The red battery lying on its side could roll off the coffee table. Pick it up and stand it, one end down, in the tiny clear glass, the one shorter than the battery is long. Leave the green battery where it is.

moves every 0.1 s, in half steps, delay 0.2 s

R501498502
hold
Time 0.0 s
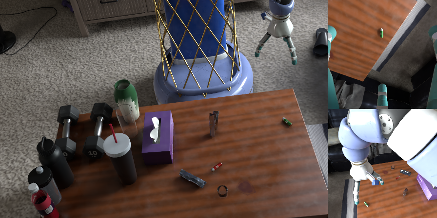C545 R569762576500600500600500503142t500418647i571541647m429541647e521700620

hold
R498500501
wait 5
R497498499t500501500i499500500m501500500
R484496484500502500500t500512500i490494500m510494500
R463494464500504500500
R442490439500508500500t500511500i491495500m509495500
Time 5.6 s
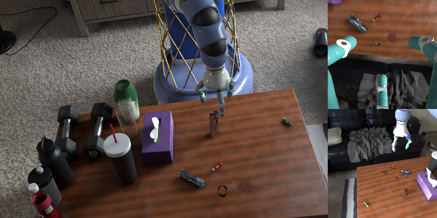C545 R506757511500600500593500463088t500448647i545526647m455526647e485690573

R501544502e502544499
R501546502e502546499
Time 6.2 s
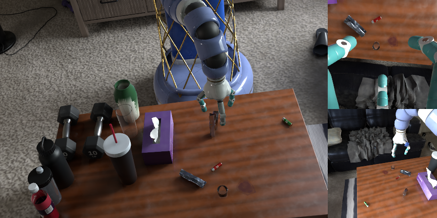C545 R507769511500600500593500463088t500448647i545526647m455526647e485702573

R501548502e500550500
R501548502e502548499
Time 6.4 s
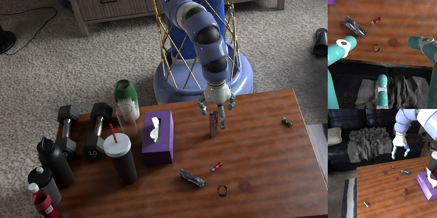C545 R506774511500600500593500463088t500448647i545526647m455526647e485707573

R501548502e502550499
R501554502e502554499
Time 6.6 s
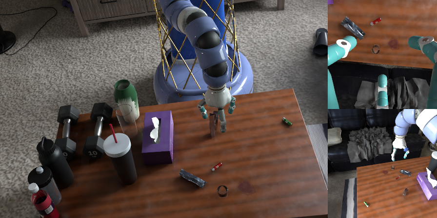C545 R506778511500600500593500463088t500448647i545526647m455526647e485711573

R498556501e499558498
R500552500e500554500
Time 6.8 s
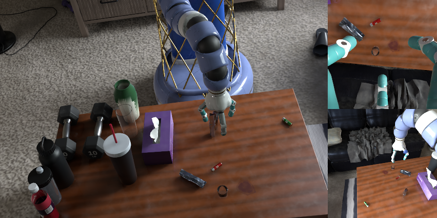C545 R507782511500600500593500464088t500448647i545526647m455526647e485715573

R501552502e502552499
R503552501e502552499
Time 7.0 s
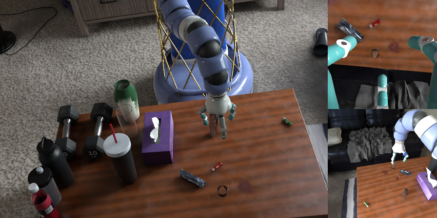C545 R506787511500600500593500463088t500448647i545526647m455526647e485720573

R501552502e502552499
R500552500e498556501
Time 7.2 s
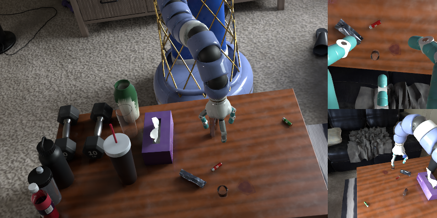C545 R507792511500600500593500463088t500448647i545526647m455526647e485724573

R501554502e500558500
R498556501e499558498
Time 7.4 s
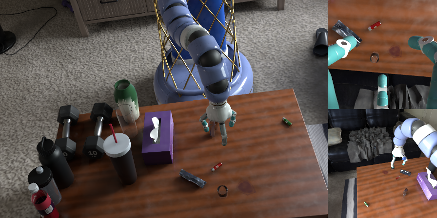C545 R506796511500600500593500463088t500448647i545526647m455526647e485729573

R501552502e500552500
R501544502e500546500
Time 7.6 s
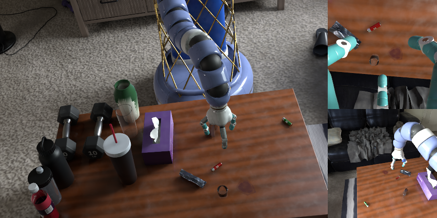C545 R507800511500600500593500463088t500448647i545526647m455526647e485734573

R503542501e502544499
R500546500e500546500
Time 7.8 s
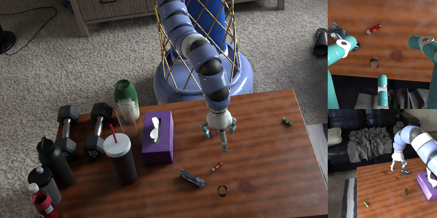C545 R506805511500600500593500463088t500448647i545526647m455526647e485738573

R500546500e500546500
R501544502e500546500
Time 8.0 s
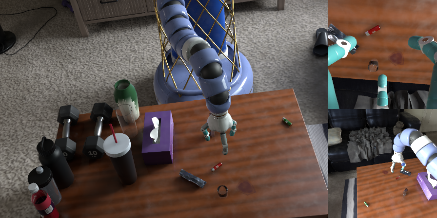C545 R507809511500600500593500463088t500448647i545526647m455526647e485742573

R501538502e500542500
R501536502e500538500
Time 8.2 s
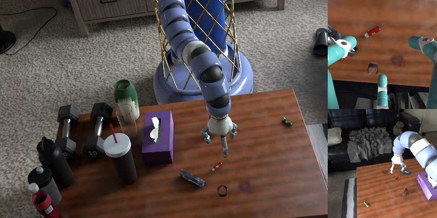C545 R507812511500600500593500463088t500448647i545526647m455526647e485746573

R498530501e500530500
R501540502e500538500
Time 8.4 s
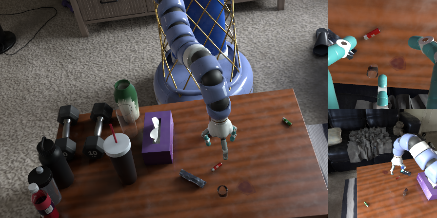C545 R507817511500600500593500463088t500448647i545526647m455526647e485750573

R503540501e502542499
R501544502e502546499
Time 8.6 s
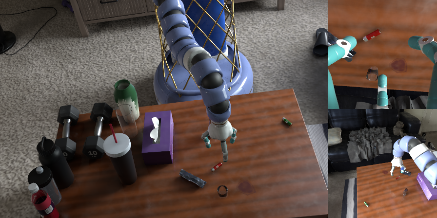C545 R506820511500600500593500463088t500448647i545526647m455526647e485753573

R501546502e500550500
R501550502e500552500
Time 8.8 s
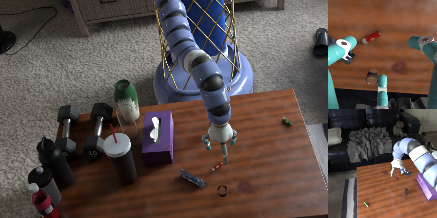C545 R506822511500600500593500463088t500448647i545526647m455526647e485756573

R501544502e500546500
R501536502e502536499
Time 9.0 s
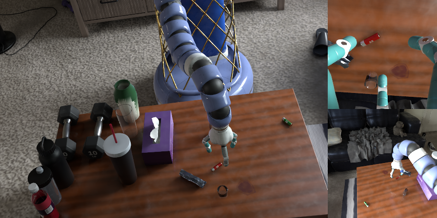C545 R507827511500600500593500463088t500448647i545526647m455526647e485760573

R498534501e498536501
R500534500e499540498
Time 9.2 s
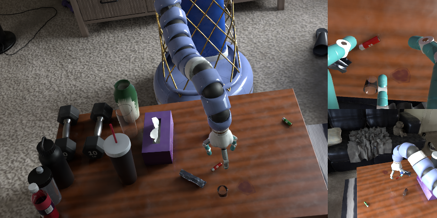C545 R507831511500600500593500463088t500448647i545526647m455526647e485764573

R500530500e501538497
R503522501
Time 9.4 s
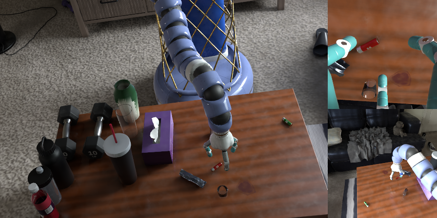C545 R507834511500600500593500464088t500448647i545526647m455526647e485767573

R503512501e502516499
hold
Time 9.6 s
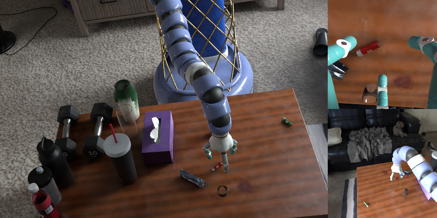C545 R506837511500600500593500463089t500448647i545526647m455526647e484771573

hold
hold
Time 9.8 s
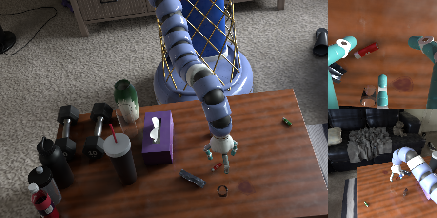C545 R507839511500600500593500463089t500448647i545526647m455526647e485772573

hold
R498502501t500509499i492495499m508495499
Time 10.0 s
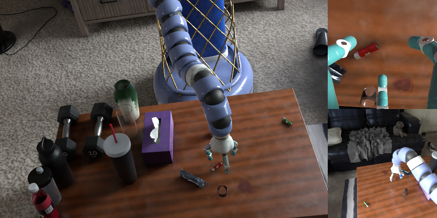C545 R507839511500600500593500464089t500448647i545526647m455526647e485773573

R497504502t500512496i490494496m510494496
R495508503500502500500t500512494i490494494m510494494
R493510504t500511491i489493487m511493487
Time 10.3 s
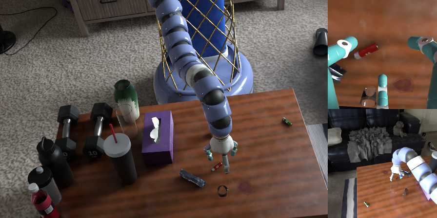C545 R507839511500600500593500463081t500452646i542524646m458524646e485773573

R491510505500504500500t500512489i489494489m510494489
R491510505t500511492i490494492m510494492
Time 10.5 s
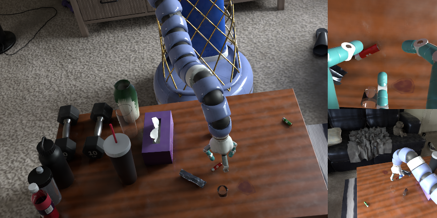C545 R506840511500600500593500463064t500460642i535520642m465520642e484773573

R491510505i491495497m509495497
R494512506500502500500i496498499m504498499
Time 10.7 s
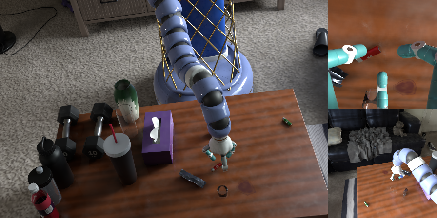C545 R505841511500600500593500462052t500465637i529517635m471517635e484774573

R496512505t500502500i496498500m504498500
R498512504500502500500t500502500i499500500m501500500
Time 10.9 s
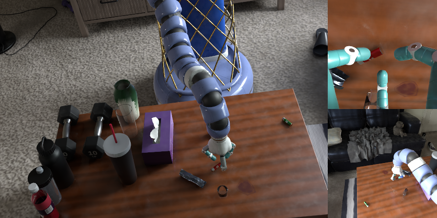C545 R505842512500600500592500462038t500472633i523513633m477513633e483775574

R498514504t500496501i496497498m504498498
R498514504t500502499i499499499m501499499
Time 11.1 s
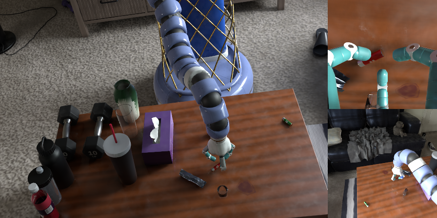C545 R504843512500600500592500461036t500473633i522513633m478513633e483776574

R499514503t500505498i496497498m504497498
R499514503t500510496i493496496m507496496
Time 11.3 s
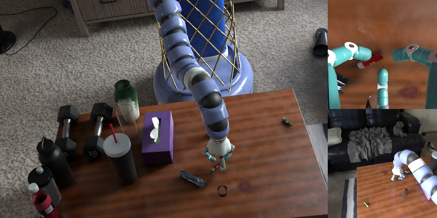C545 R504844512500600500592500461034t500472633i520512632m480512632e482777574

R501514502t500509496i491495495m509495495
R499514503t500499501i503502502m497502502
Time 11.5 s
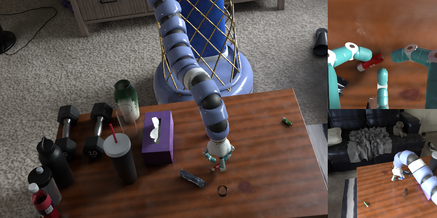C545 R504845512500600500592500461029t500476632i519511631m481511631e482777574

R500512500
R498512501
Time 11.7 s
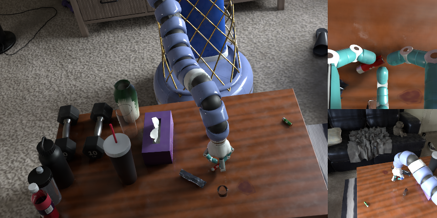C545 R504847512500600500592500461017t500481629i513507628m487508628e482778574

R499512498
hold
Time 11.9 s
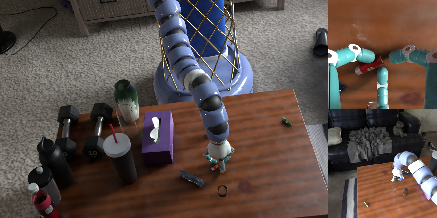C545 R504847512500600500592500461025t500478631i517510631m483510631e482778575

R500498500
hold
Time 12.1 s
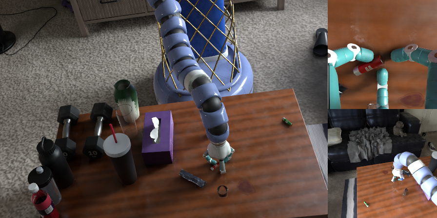C545 R504849512500600500592500461030t500477632i520511632m480511632e482779574

Rt500500501
hold
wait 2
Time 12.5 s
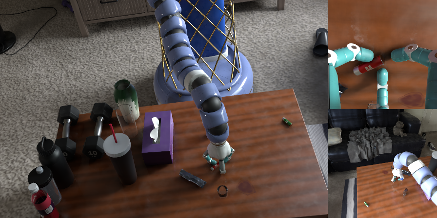C545 R504848512500600500592500461031t500477633i520512632m480512632e482779574

Rt500501500i499500500m501500500
Rt500505500i496498500m504498500
hold
Rt500504500i496497500m504497500
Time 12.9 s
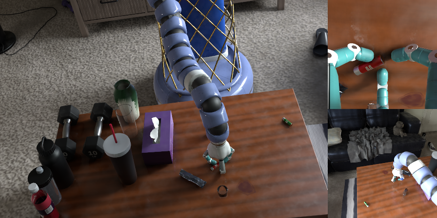C545 R504848512500600500592500461030t500477633i520512632m480512632e482779574

Rt500504500i496497500m504497500
Ri496498500m504497500
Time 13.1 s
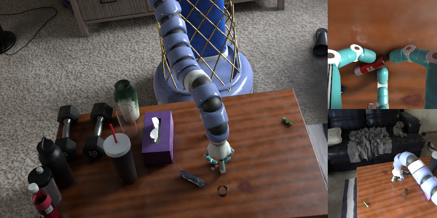C545 R504848512500600500592500461025t500480633i518510633m482511632e482779574

Rt500503500i496498500m504498500
Rt500501500i496498500m502499500
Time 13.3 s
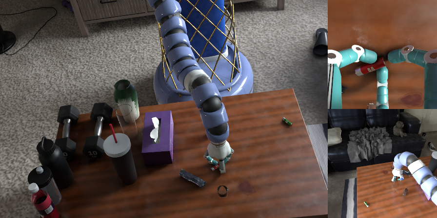C545 R504848512500600500592500461019t500483633i515509633m485509633e482779574

Rt500499500i496498500m499500500
Ri496498500m499500500
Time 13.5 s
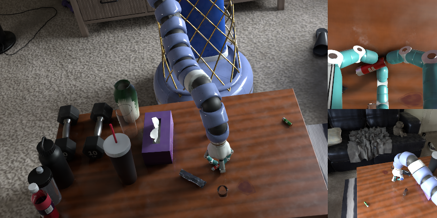C545 R504848512500600500592500461016t500484633i513508633m486508633e482779574

Ri496497500
Ri499500500m501500500
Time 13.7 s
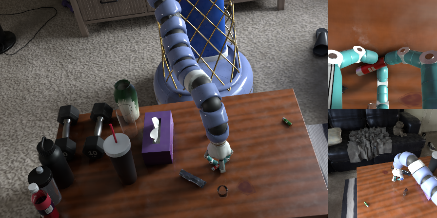C545 R504848512500600500592500461015t500483633i511506633m486508633e482779574

Rt500504498i497498497m505498497
Rt500506497i494497495m508496495
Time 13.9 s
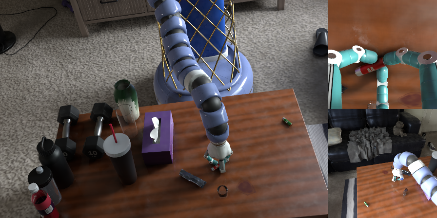C545 R504848512500600500592500461014t500483633i509505633m485508633e482779574

Rt500508495i491495493m510494493
hold
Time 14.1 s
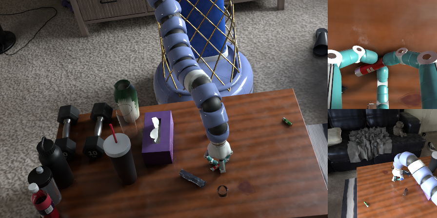C545 R504848512500600500592500461012t500484632i509505632m487508632e482779574

hold
R500486500t500504498i495498497m505496497
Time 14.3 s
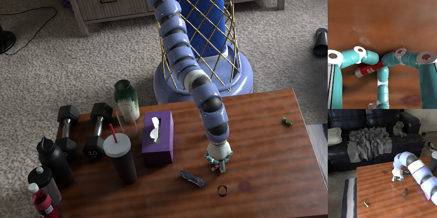C545 R504848512500600500592500461010t500485632i508504631m488508631e482779574

R501470497
R500444488
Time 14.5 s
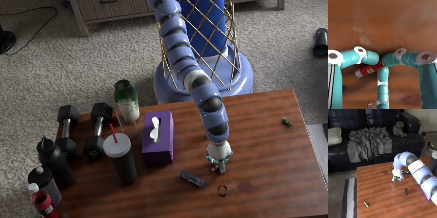C545 R504848512500600500592500461009t500485631i508504631m488508631e482779574

R499428478499504498500
R498428469501514497500
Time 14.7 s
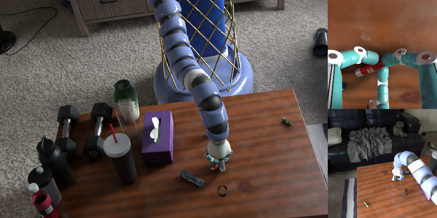C545 R504846512500600500592500461010t500485632i508504631m488508632e482778574

R501440465501528497500
R501456465504538495500
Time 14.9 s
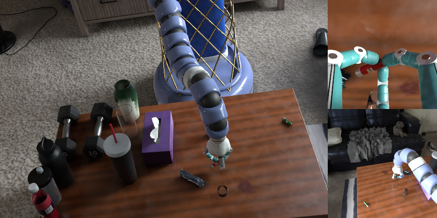C545 R503840510500600500591500460010t500485632i508504631m488508632e482775573

R499468470503544494500
R496474472504546491500m506495496
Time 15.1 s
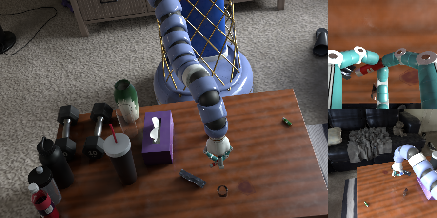C545 R503836508501600500589499455010t500485632i508504631m488508632e482770570

R497476474503548489500
R497478474504548486500
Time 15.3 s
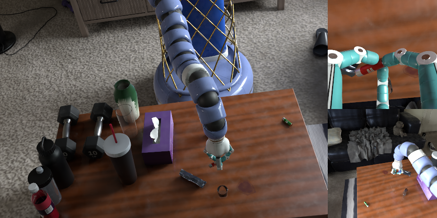C545 R503833504504600501581498441010t500485632i508504631m488508632e483765567

R498478473502548487500
R497480471501546486500
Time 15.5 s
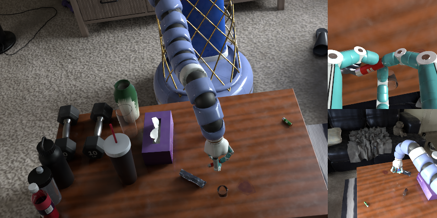C545 R503831502507600502572496430010t500485632i508504631m488508632e481763565

R500480472501546486500
R497482471500546484500e479482491
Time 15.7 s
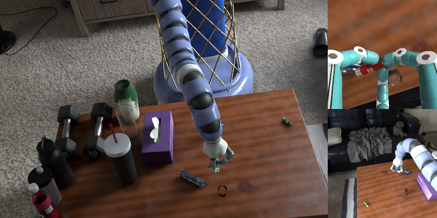C545 R503830500511599501561494421010t500485632i508504631m488508632e479760563

R498482473500546484500
R497482474497546483500
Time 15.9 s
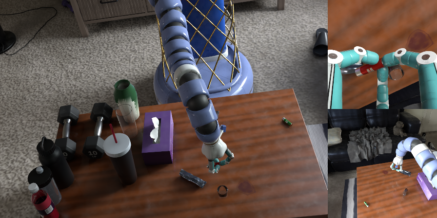C545 R503828497515599500550492414010t500485632i508504631m488508632e478759562

R496482472495546484500t500506497i494497496m507494495
R497486474493546483500
